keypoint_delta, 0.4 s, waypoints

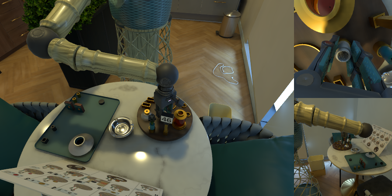R 61 624 490, 0 100 0, -83 0 -56, 27. Camera 1431, -2 72 69, 100 3 0

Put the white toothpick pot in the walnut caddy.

R501501501512500508487500491
